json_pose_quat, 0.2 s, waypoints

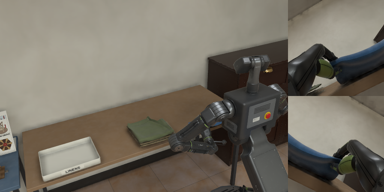R 337 -110 64, 94 25 -25, 25 5 97, 5, tips 16 34 125, 22 55 127, 4 54 126, -13 48 122, -28 49 109. L 341 97 63, 93 -26 -25, -25 5 -97, 6, tips 16 -34 125, 21 -56 127, 5 -54 127, -12 -47 121, -28 -49 109. Base. Camera -1015 1116 1166, 82 -35 -45, -42 -91 -6
{"right": {"position": [0.337, -0.110, 0.064], "rotation": [0.369, 0.489, 0.622, 0.488], "gripper": 0.005, "thumb": [0.016, 0.034, 0.125], "index": [0.022, 0.055, 0.127], "middle": [0.004, 0.054, 0.126], "ring": [-0.013, 0.048, 0.122], "little": [-0.028, 0.049, 0.109]}, "left": {"position": [0.341, 0.097, 0.063], "rotation": [0.365, -0.484, 0.626, -0.491], "gripper": 0.006, "thumb": [0.016, -0.034, 0.125], "index": [0.021, -0.056, 0.127], "middle": [0.005, -0.054, 0.127], "ring": [-0.012, -0.047, 0.121], "little": [-0.028, -0.049, 0.109]}, "base": [0.000, 0.000, 0.000]}

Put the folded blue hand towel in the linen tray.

{"right": {"position": [0.353, -0.110, 0.090], "rotation": [0.347, 0.505, 0.634, 0.472], "gripper": 0.000, "thumb": [0.019, 0.070, 0.108], "index": [0.019, 0.033, 0.117], "middle": [0.005, 0.043, 0.121], "ring": [-0.013, 0.047, 0.121], "little": [-0.028, 0.050, 0.109]}, "left": {"position": [0.356, 0.098, 0.090], "rotation": [0.343, -0.500, 0.638, -0.474], "gripper": 0.000, "thumb": [0.020, -0.069, 0.109], "index": [0.020, -0.033, 0.117], "middle": [0.005, -0.041, 0.120], "ring": [-0.012, -0.044, 0.120]}}
